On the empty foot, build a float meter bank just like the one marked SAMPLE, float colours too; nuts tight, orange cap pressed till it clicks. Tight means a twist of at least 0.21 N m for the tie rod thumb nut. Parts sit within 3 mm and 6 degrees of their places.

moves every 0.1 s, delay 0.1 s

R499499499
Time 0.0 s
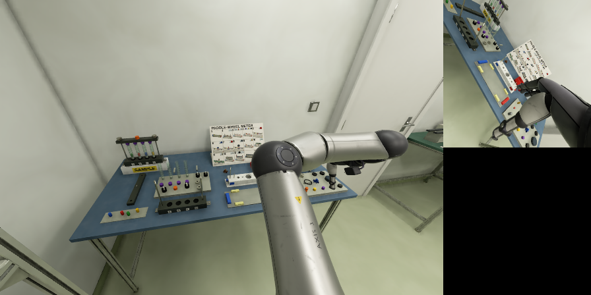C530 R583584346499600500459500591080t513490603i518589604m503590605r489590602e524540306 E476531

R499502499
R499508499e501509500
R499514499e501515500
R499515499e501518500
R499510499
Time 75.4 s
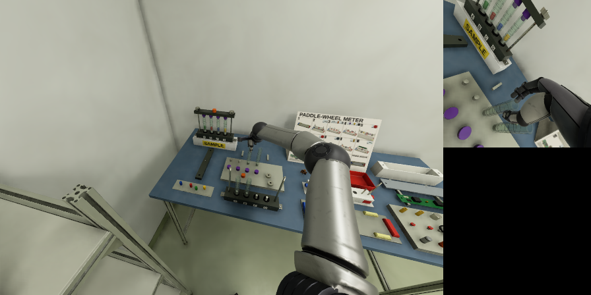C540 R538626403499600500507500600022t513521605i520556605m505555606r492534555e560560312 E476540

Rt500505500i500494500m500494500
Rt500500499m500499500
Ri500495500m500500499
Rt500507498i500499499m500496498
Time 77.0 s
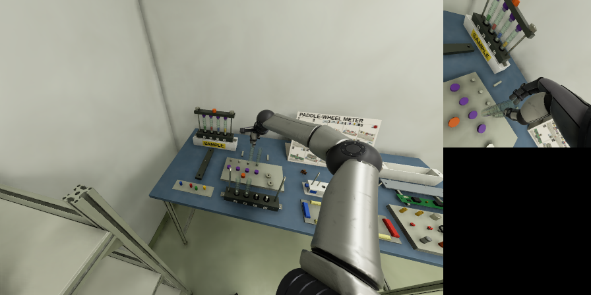C540 R538608389498599490504510599015t513524604i520552605m505552605r492535550e573552302 E476540

R501495428488497500500
R500505431488497500500r500501498
R500515437488497500500
R499524450489497500500
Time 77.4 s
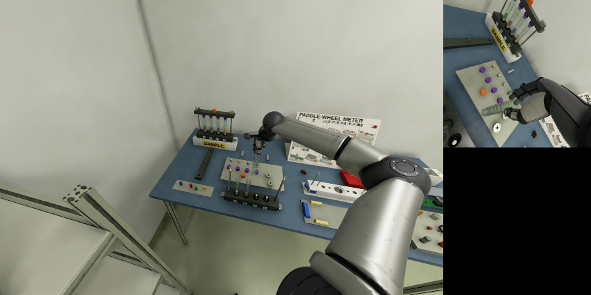C540 R539607366498597478501522597015t513524605i520552605m505552606r492536547e585558292 E476540

R499529467491498500500
R499526482493498500500
R499517492496499500500
hold
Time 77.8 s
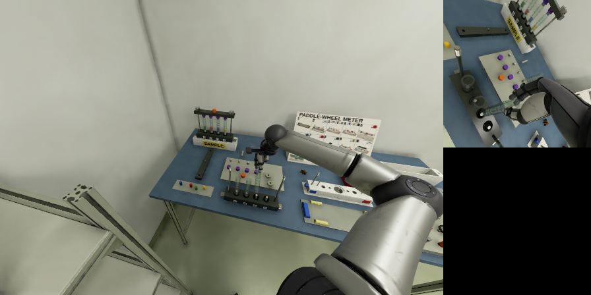C540 R539616355499595468498532595015t513524605i520552605m505552606r492536547e588563290 E476540

hold
hold
hold
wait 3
R499499500
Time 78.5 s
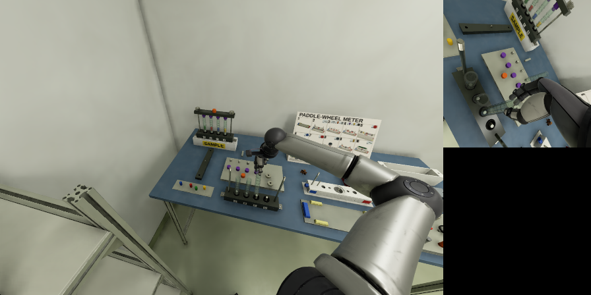C540 R539617355499595467498533595015t513524605i520552605m505552606r492536547e588563290 E476540

hold
hold
Ri499495498
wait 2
R499501499t499508498i499497499
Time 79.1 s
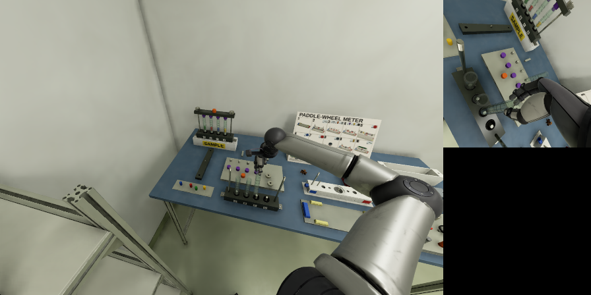C540 R539617355499595467498533595015t513524605i520551605m505552606r492536547e588563290 E476540

R499503498500500499500t499507498m500495498r500500501
R500505497500500498500
R500506497r500499501
R500506497r500499501
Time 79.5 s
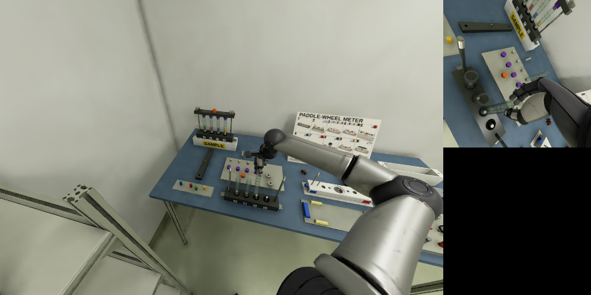C540 R539619354500595467498533595015t512524605i520552605m505552606r492536548e588563290 E476540

R499506498
R499505499
R499504500
R499503501501500500500
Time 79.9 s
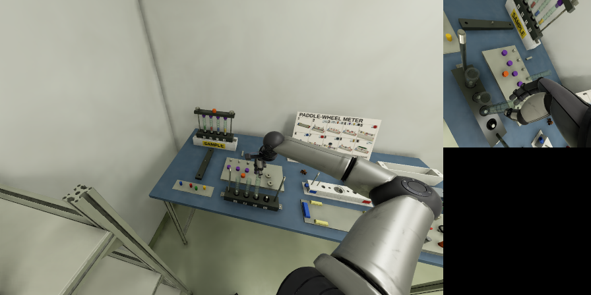C540 R539621354501595467498533595015t512524605i520552605m505552606r492535549e588564290 E476540

R499503500502500500500
R499502497504500500500
R499502494506500500500
R500501492507500500500t501509498
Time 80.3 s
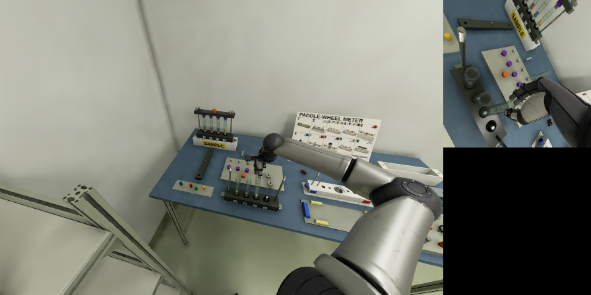C540 R539622354501596471498529596015t512524605i520551605m505552606r492535549e589566289 E476540

R499499491508500500500
R499499491508500500500
R499500491508500500500
R499500492507500500500
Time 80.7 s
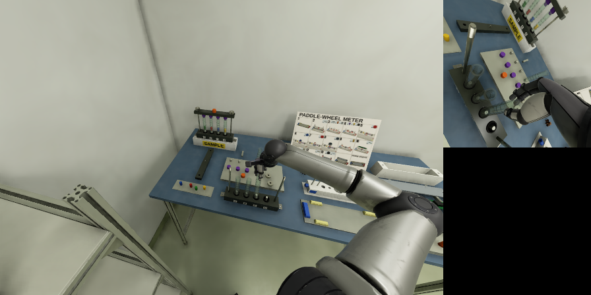C540 R539622351500598480498520598015t513524605i520552605m505552606r492535549e593573285 E476540

R499501492507500500500
R499500491506500500500
R499500491506500500500
R499500491506500500500
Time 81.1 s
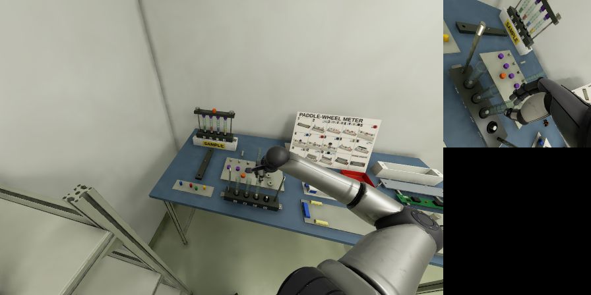C540 R539622349500599487498513599015t513524605i520552605m505552606r492535549e595580281 E476540

R499501492507500500500
R499502492507500500500
R499501492507500500500
R499502492506500500500
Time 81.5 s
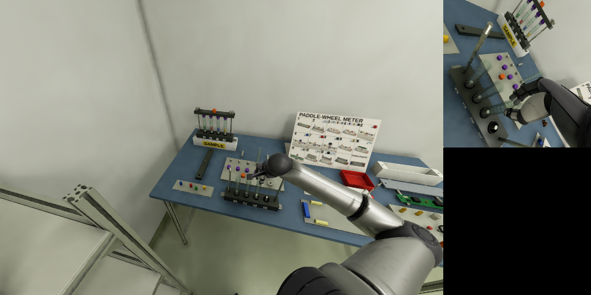C540 R539623347500600495498505600015t513524605i520552605m505552606r492535549e595587276 E476540

R499503492505500500500
R499503494
R499502497502500500500
hold
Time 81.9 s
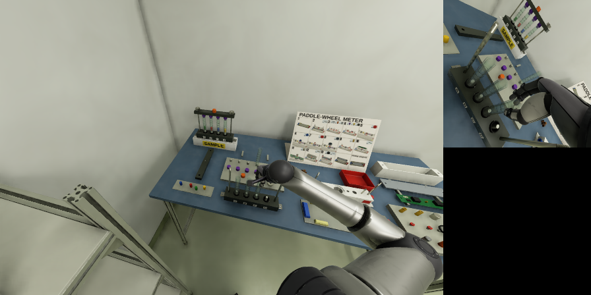C540 R539624345500600500498500600015t513524605i520552605m505552606r492535549e596591273 E476540

hold
hold
R499499499500499500500t500508498r500501499
Rt500503499i500499500m500498499r500500499
Rt500499500i500501500m500501500r500499500
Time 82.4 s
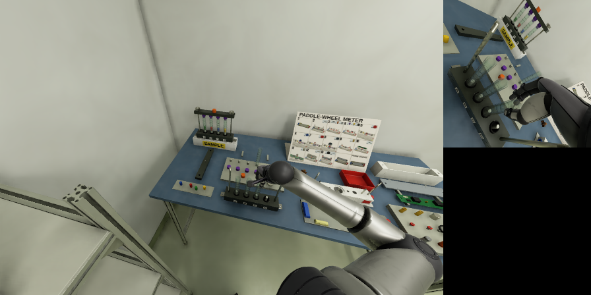C540 R539624345500600500497500600016t513523605i520552605m505552606r492536548e596592273 E476540

R499499500500499500500t500498500i500502500m500502500r500499501
Rt500497500i500503500m500503500
Rt500496500i500504500m500504500
Rt500492500i500509500m500510500r500500502
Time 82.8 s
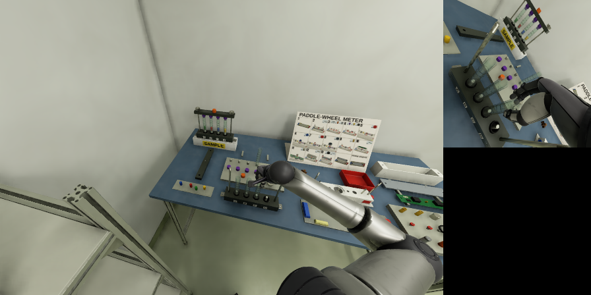C540 R539624345500600500497500600022t512520605i520555605m505555606r492535549e596592273 E476540

Rt500495500i500508500r500499504
R499500499i500506500r500499505
hold
R499494500r500500503
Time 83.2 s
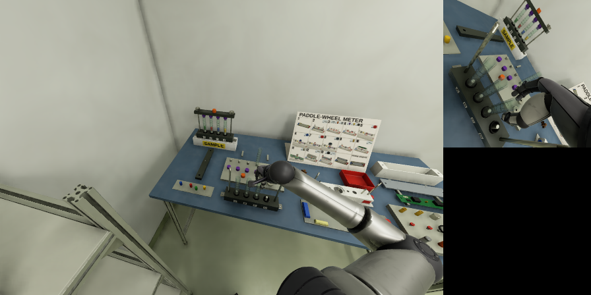C540 R539624345500600500497500600035t512515605i520563605m505564606r492534554e596592273 E476540

R499484501
R501476507500501500500
R503475517
R506477531500502500500i500501500
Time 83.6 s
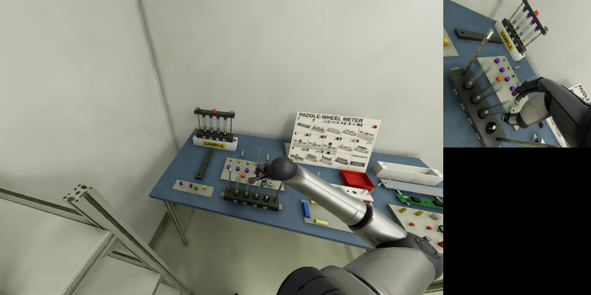C540 R540618347500600500497500600036t512515605i520563605m505564606r492534555e596589275 E476540

R508481544500502500500
R511484554500503500500
R512487560501503500500
R512489563501503500500e479447531
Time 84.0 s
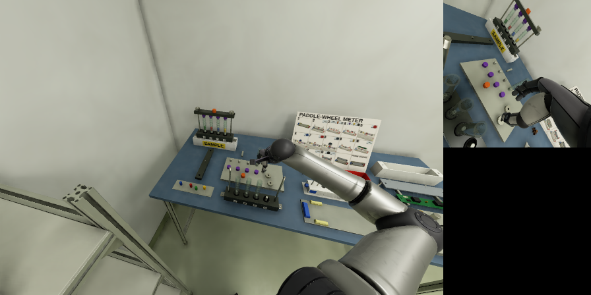C540 R543613363500600499500501600036t512515605i520564605m505564606r492534555e593574284 E476540

R512492563501503501500e471450534
R511496564501503501500e465458535
R511501563501503500500e459467537
R510508559501503500500e458483537
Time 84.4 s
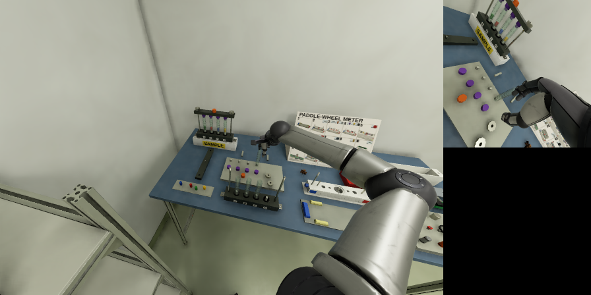C540 R547611384499600499504501600036t512515605i520564605m505564606r492534555e582558296 E476540

R508514551
R506520539501502500500
R505524524
R503521512501501500500
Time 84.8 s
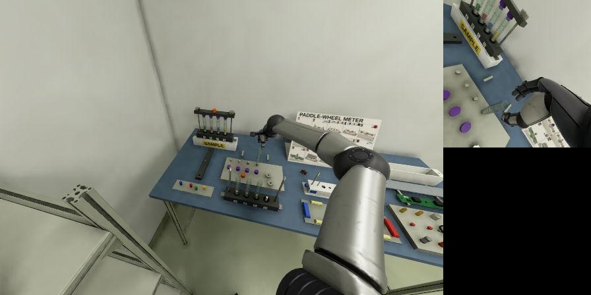C540 R550617399499600499506501600036t512515605i520564605m505564606r492534555e571557305 E476540

R502513503
R500505500
hold
hold
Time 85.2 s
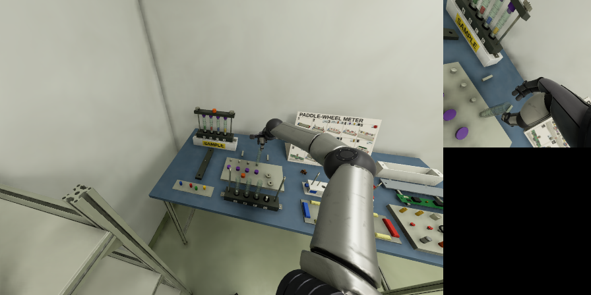C540 R550620400499600500506500600036t512515605i520564605m505564606r492534555e569559307 E476540

hold
R500506499
R500512498t500505500i500496500m500495500
R501518498t500506500i500495500m500494500
R500518498i500495500m500494500
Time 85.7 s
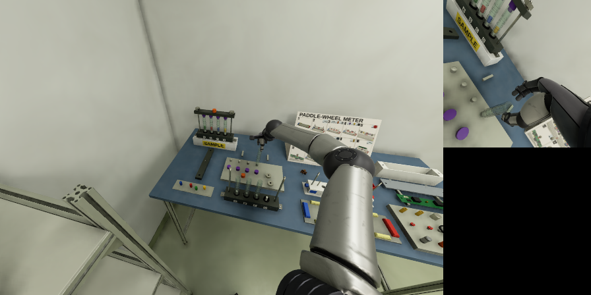C540 R550623400499600500506500600032t512517605i520562605m505561606r492534555e569560307 E476540

R500513498t500505500i500495500m500494500
Rt500505500i500496500m500494500
Rt500505500i500495500m500494500
Rt500505499i500495500m500494499
